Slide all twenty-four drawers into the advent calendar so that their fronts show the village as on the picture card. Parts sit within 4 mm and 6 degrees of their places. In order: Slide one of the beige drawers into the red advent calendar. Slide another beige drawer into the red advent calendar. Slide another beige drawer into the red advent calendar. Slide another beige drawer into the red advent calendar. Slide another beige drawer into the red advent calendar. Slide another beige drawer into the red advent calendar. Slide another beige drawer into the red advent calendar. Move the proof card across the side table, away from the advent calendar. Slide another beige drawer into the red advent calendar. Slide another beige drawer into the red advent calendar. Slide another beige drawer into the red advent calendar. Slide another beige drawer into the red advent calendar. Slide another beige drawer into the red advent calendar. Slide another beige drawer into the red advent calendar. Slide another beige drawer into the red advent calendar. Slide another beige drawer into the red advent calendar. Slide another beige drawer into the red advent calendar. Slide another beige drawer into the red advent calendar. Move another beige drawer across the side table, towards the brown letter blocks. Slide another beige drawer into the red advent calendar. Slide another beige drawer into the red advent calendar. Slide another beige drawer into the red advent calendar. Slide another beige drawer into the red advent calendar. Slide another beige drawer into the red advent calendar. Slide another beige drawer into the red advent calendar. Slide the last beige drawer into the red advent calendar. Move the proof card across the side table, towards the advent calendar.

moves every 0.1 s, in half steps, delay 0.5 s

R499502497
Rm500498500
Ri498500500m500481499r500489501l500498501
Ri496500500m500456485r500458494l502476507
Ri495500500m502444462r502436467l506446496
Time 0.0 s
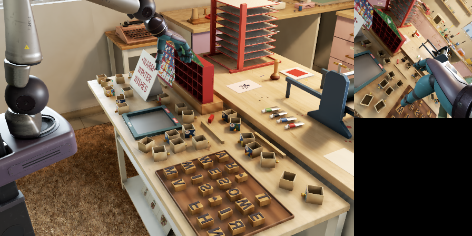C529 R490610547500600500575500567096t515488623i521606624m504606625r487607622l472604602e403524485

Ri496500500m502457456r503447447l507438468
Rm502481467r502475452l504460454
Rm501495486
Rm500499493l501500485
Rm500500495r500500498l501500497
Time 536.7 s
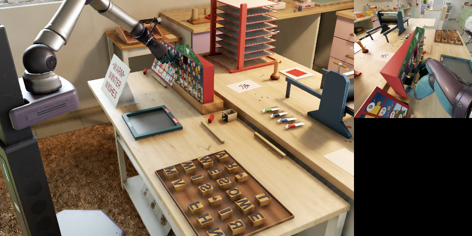C529 R490654672555579527544500410025t514519624i515573625m507545563r489543556l478542551e403566626

Rt500503500i500497500
Rt500499500i500501500
Rt500497500i500503500
Rt500495500i500505500
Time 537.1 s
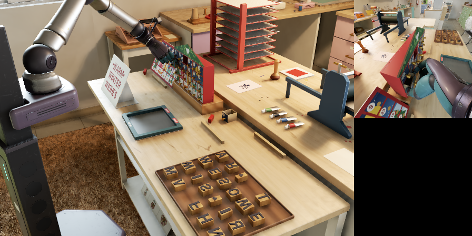C529 R490654672555579528544500410026t514517625i515573626m507545563r489543556l478542551e403566626

Rt500495500i500507500m500499505r500498504l500498504
Rt501497500i500505500m500498507r500499504l500499503
Rt501500500m500498508r500498507l501498506
Rm500500506
R490502493m500501505r500500504l500500503
R480502490r500500502l500500502
R473502486r500500502l500500502
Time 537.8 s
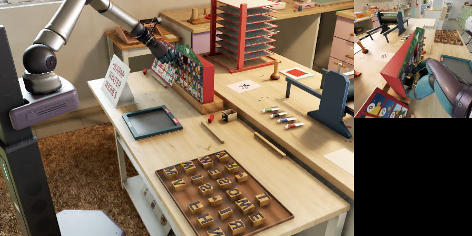C529 R490654672555579527544500410034t514513625i515579626m507544565r490542558l478541552e403566626

R472500488l501499502
R479502489r500500502
hold
hold
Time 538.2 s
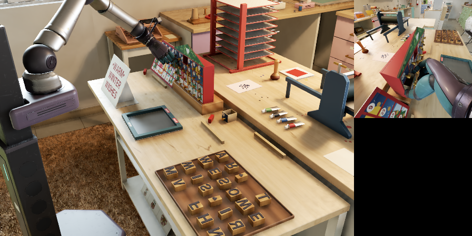C529 R489654672555579527544500410034t515513625i515580626m507543573r490541563l478540557e402565626

Rt500504500i500497500
R499500497t500504499i500495499r500500499
Ri500497500r500499500
R497500496t500504499i501496499
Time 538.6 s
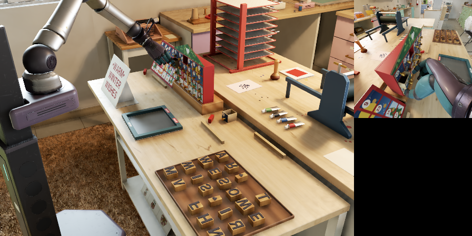C529 R485654670555579528545500410034t515513625i515580626m507544574r490541566l479539559e400563626

Rt500505500i500495500
R501500498t500510500i500488500
Rt500510501
Rt500504500i500496500
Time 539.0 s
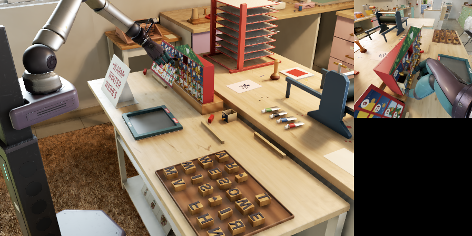C529 R485654670555579527544500410028t515517624i515576625m507544574r490540566l479539559e400563626

Rt500504499i501496499m500500499r500501499l500500499
Rt500504500i500497500m499500500r500501500l500501500
Rt500503500i500497500
Rt500506499i500494499m500500498r500500498l500500499
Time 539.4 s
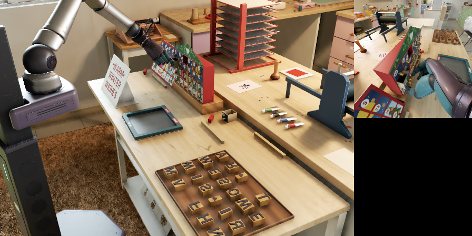C529 R485654670555579527544500410015t515525624i515567625m507544574r490540566l479539559e399563626

Rt500499500i500501500m500500501r500499500l500499500
Rt500503499i500497499m501500500
R501502498t500497501i500503501m500500502r500500501
R506502501t500503500i500498500m500500499l501500500
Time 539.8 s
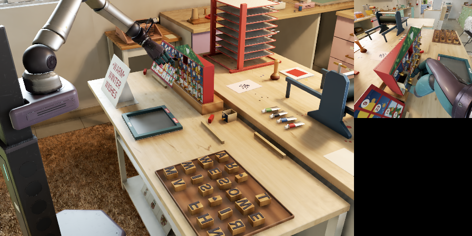C529 R485654670555579527544500410009t515530624i515563625m506543574r490541566l479539559e400563626

R514502503t500506499i501494499m500500497r500501498l501501498
R520502506t499500500i500501500m500500501r500500501l500501500e518504496
R523504507m500500501r500500501l500500501
R523502507t500496501
R519502507
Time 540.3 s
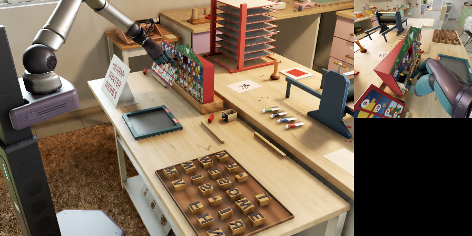C529 R485654670555579527544500410007t515531624i516562625m507543574r490540566l478539559e400563626

R515500505
R510502503
hold
hold
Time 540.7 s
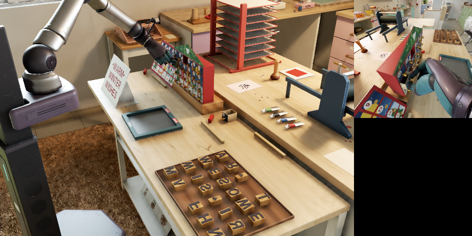C529 R488655672555579527544500410006t515532624i516562625m506543574r490540566l479539559e403565626

hold
R490498493t500499500i499501501
R479494485499498502500t500496500i499504501
R467492477498494504500i499504500
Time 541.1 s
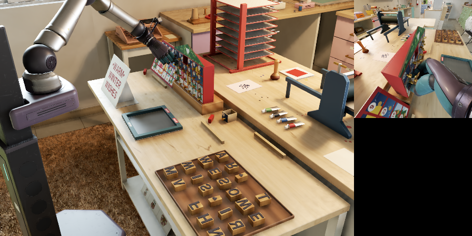C529 R491655673555579527544500410007t515531624i516563625m506543574r490540566l479539560e404567626

R461490471497488505500t500495500i500505500
R460490468498480508500t500495500i500504500
R464490466497474510500t500495500i500504500
R471492460497468514500t500495500i500505500
